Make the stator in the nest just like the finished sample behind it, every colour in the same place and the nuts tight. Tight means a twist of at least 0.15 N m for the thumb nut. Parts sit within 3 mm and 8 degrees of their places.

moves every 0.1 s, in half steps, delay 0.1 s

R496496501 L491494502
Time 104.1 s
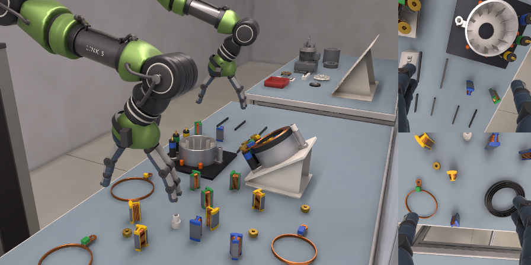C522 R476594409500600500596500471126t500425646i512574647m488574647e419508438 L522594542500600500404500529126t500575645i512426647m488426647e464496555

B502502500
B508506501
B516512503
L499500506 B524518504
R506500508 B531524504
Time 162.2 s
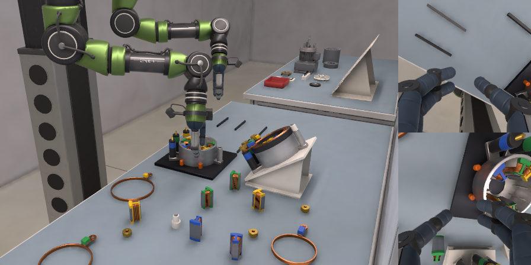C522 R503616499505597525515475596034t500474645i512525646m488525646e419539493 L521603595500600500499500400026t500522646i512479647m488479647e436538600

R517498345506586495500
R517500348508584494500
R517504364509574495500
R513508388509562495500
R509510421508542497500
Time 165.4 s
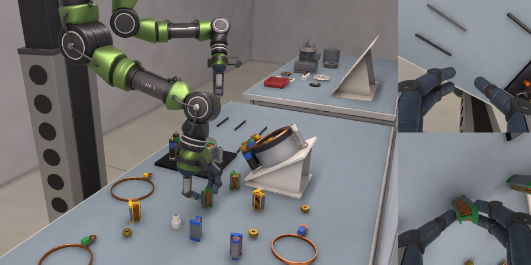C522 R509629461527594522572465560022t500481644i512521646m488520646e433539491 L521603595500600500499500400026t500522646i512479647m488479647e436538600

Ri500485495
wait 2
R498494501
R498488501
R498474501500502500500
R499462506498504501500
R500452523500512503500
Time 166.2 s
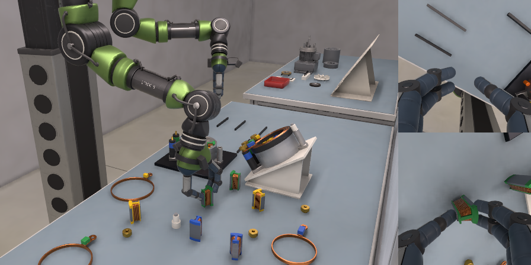C522 R509628461527594522572466560022t500481644i512521646m488520646e432539491 L521603595500600500499500400026t500522646i512479647m488479647e436538600

R501448546498522504500
R501452578499540506500
R501458604498554507500
R502464621498562507500
R501468627498566507500
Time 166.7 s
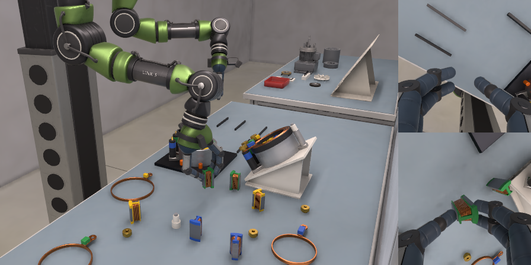C522 R510618472528595515584468545022t500481644i512521646m488520646e428539493 L521603595500600500499500400026t500522646i512479647m488479647e436538600

R501470627498566504500
R503470626501566502500
R502472624502566499500
R502472624500566497500
R500474625501566494500
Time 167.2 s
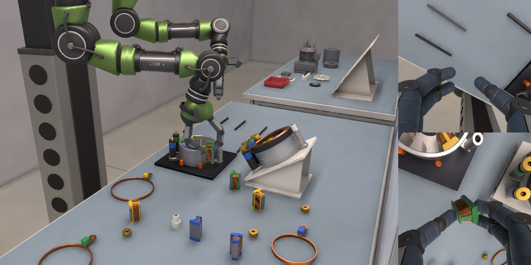C522 R511612497529596499596471503022t500481644i512521646m488520646e426539494 L521603595500600500499500400026t500522646i512479647m488479647e436538600

R502476624501564494500
R502486611502556493500
R501496591502546493500
R499506560502532496500
R499510534503518498500
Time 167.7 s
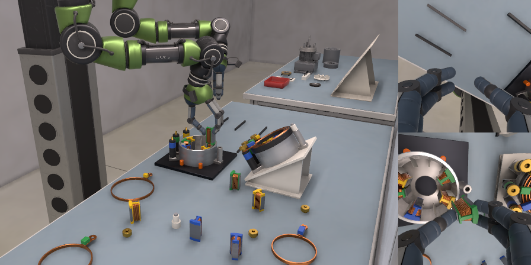C522 R512608520530594485587467464022t500481644i512521646m488520646e429539495 L521603595500600500499500400026t500522646i512479647m488479647e436538600

hold
Rt500518493m500484494
hold
hold
hold
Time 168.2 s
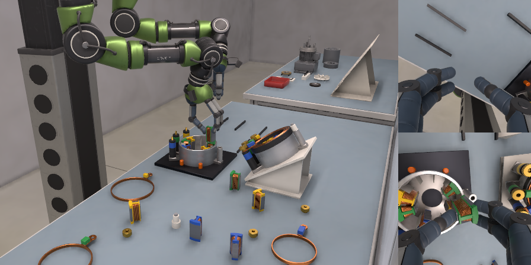C522 R512610524530594484584466457022t500481644i512520646m488520646e430539496 L521603595500600500499500400026t500522646i512479647m488479647e436538600

R494502499501500502500
R494504499502500503500
R494508499
R496510498
R497512500
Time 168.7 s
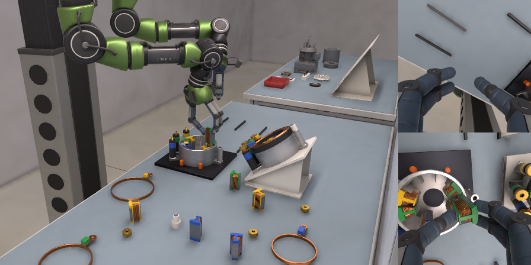C522 R511611524528595485584468456022t500481644i512520646m488520646e430539496 L521603595500600500499500400026t500522646i512479647m488479647e436538600

R497514500
R497514500
R497514500
R497512500
R497512500
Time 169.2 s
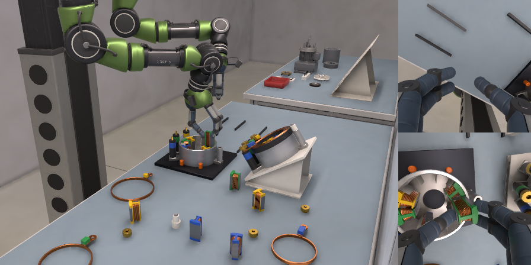C522 R511614524528595485584468456022t500481644i512520646m488520646e430539496 L521603595500600500499500400026t500522646i512479647m488479647e436538600

R499512498
R500514500
R500514500
R497514500
R497512500
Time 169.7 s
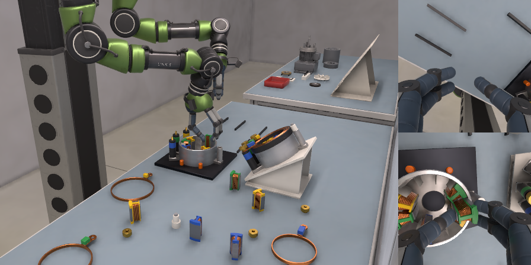C522 R511617524528595485584468456022t500481644i512520646m488520645e431539496 L521603595500600500499500400026t500522646i512479647m488479647e436538600

R497512500
R497514500
R497514500
R498514501
hold
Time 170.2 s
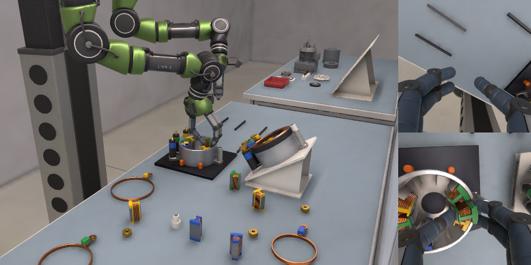C522 R511620524528595485584468456022t500481644i512520646m488520645e432539497 L521603595500600500499500400026t500522646i512479647m488479647e436538600

R497504500
hold
hold
R498500501t500513495i500490497m500489496
Rt500504499i500497499m500497499
Rt500499500i500501500m500501500
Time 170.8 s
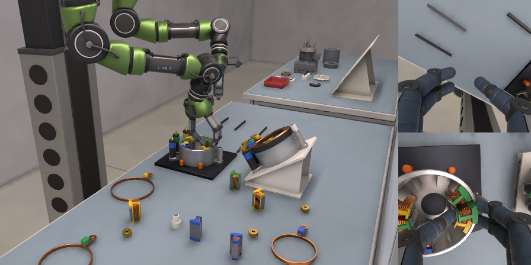C522 R511622524528595485584468456022t500481644i512520646m488520645e432539497 L521603595500600500499500400026t500522646i512479647m488479647e436538600

Rt500498500i500502500m500502500
R499498498
R499496498
R499492498t500499500
R498484497
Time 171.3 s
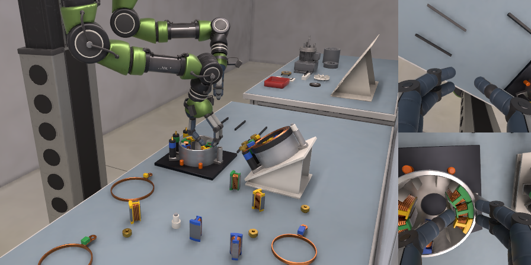C522 R511621524528595485584468456027t500478645i512522646m488522646e432539497 L521603595500600500499500400026t500522646i512479647m488479647e436538600

R497478492501504502500t500498500i500501500m500502500
R494476474504512502500t500497501i500502501m500502501
R494476448508522501500m500502501
R491482412514538502500m500502501
R491486379520552502500t500499500i500501500
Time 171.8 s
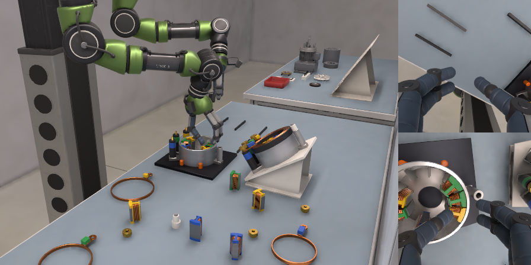C522 R511617519526595486581470449032t500475646i512524647m488524646e430539496 L521603595500600500499500400026t500522646i512479647m488479647e436538600

R486490355521564504500t500499500
R486492342522568505500
R486492338521572507500
R487492336519572508500
R487494336516574508500
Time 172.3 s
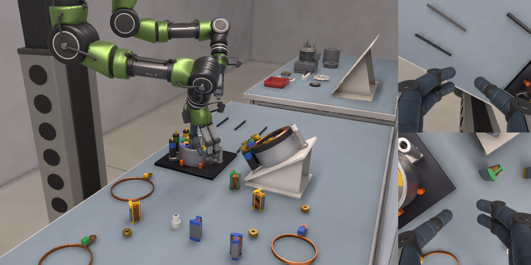C522 R509615489518598492550484415033t500474646i512525647m488525647e425539494 L521603595500600500499500400026t500522646i512479647m488479647e436538600

R486494335515574509500
R486494335515574509500
R486494335513574510500
R486494335512574511500
R486496342510572513500
